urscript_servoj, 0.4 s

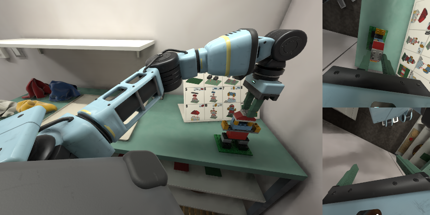R joints 33 119 48 123 -36 108 -125, 271 -310 326, 0 0 -100, 0 100 0, 110. L joints 136 30 -88 66 98 -104 0, 622 236 180, 0 1 -100, 60 80 0, 31. Torso joints 345. Base. Head 60 33. Camera 179 78 426, 41 73 -55, 87 -49 0
servoj([0.5694, 2.0762, 0.8460, 2.1401, -0.6332, 1.8792, -2.1887]) # right
rq_move(0) # right
servoj([2.3704, 0.5230, -1.5369, 1.1576, 1.7046, -1.8118, 0.0060]) # left
rq_move(183) # left
set_torso([0.345])
set_base([0.000, 0.000, 0.0000])
set_head([1.0554, 0.5778])

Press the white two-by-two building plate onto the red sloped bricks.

servoj([2.3698, 0.5260, -1.5364, 1.1635, 1.7044, -1.8114, 0.0091]) # left
rq_move(160) # left
set_base([0.000, 0.000, 0.0001])
